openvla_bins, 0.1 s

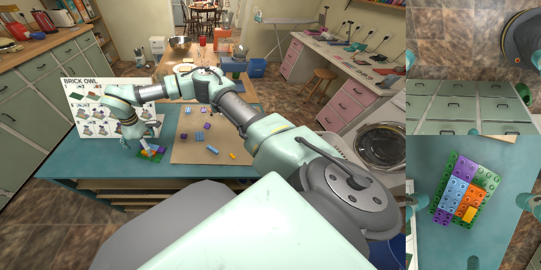R -259 45 595, 0 64 77, -33 72 -60, 113, tips 0 -66 147, 55 32 146, -56 32 147. L -539 233 249, 0 64 77, 85 -41 34, 142, tips 0 82 147, 71 -41 147, -71 -41 147. Base. Head -32 50. Camera 1438, 0 -64 -77

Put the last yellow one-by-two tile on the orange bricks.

143 128 128 128 132 132 171 128 130 128 125 126 128 131 126 128 128 128 128 128 128 128 255 128 128 128 128 128 128 128 128 128 128 128 128 128 128
